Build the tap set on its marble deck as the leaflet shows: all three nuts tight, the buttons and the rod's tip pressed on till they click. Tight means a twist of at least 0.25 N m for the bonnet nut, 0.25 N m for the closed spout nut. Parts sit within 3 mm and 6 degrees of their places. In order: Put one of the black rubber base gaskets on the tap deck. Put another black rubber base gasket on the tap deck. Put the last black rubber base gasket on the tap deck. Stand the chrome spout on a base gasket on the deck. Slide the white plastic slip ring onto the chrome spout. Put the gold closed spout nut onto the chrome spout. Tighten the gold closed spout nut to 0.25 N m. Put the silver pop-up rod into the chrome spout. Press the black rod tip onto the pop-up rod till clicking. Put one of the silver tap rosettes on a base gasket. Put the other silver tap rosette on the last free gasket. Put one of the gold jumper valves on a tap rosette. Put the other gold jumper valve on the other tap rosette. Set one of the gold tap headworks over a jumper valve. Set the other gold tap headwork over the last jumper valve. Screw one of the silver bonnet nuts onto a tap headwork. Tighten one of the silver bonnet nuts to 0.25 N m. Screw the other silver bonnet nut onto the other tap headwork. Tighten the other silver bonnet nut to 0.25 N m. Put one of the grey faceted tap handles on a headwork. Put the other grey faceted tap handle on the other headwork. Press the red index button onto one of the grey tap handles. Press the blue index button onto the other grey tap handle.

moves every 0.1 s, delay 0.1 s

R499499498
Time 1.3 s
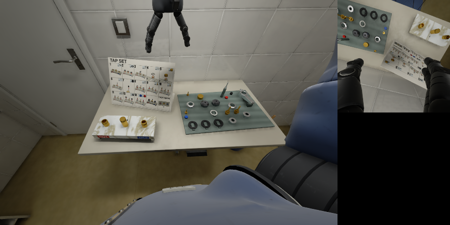C550 R501548392500600500404500471152t500408677i515590678m485590678e601461350

B497503495
B491509482
R499497497 B483518465
B476527449
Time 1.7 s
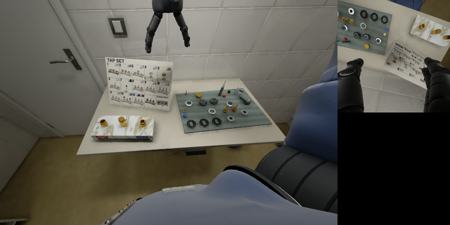C550 R501549391500600499404500471152t500408677i515590678m485590678e599461351

B471533438
B468536432
B468537431
B470534436
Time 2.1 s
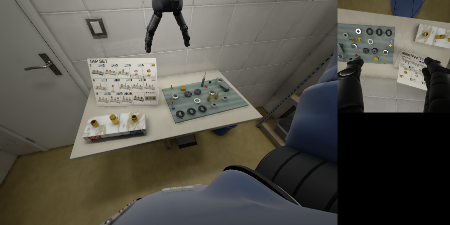C550 R500548392500600500404500471152t500408677i515590678m485590678e598460355

B475528447
B481520462
B490510479
hold
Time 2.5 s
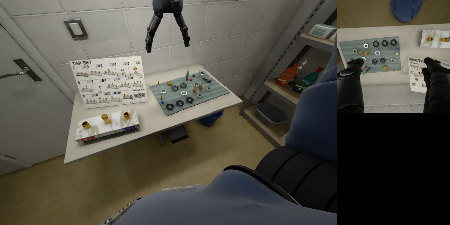C549 R501548393500600500404500471152t500408677i515590678m485590678e600461353

hold
hold
hold
hold
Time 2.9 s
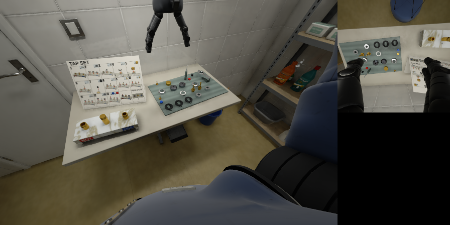C550 R501549392500600500404500471152t500408677i515590678m485590678e600461350

hold
hold
hold
hold
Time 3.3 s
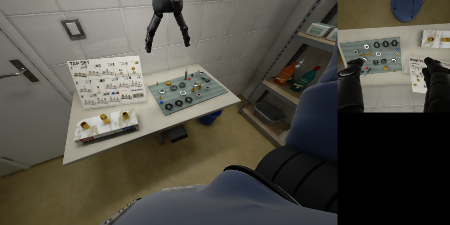C550 R501548392500600500404500471152t500408677i515590678m485590678e601461350

hold
hold
R499498498
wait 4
R499509497t500501500i500499500m500499500e501499499
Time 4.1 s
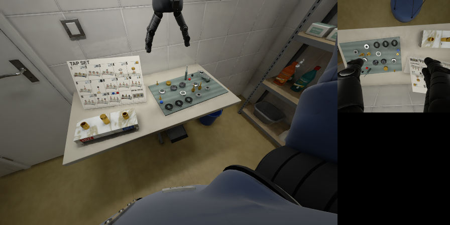C550 R501548392500600500404500471152t500408677i515590678m485590678e600461350

R499520496500501500500t500510500i500490500m500490500e501496496
R499534495500502500500t500512500i500488500m500488500e501495495
R500544494500504500500t500511500i500489500m500489500e503506504
R501555493501507500500t500508499i500490499m500490499e506521516
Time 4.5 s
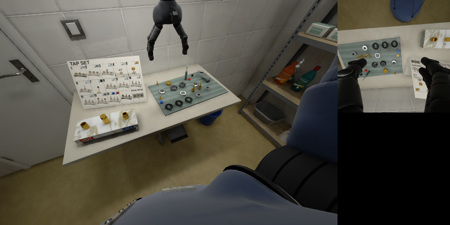C550 R500559391500600499404500473138t500418677i515580679m485580679e600459349

R501562493501510501500t500507500i500489500m500489500e508531523
R500565493500513501500t500506500i500489500m500489500e506535526
R500565492500514501500t500506500i500489500m500489500e504536526
R500564491501514501500t500507500i500489500m500489500e502537526
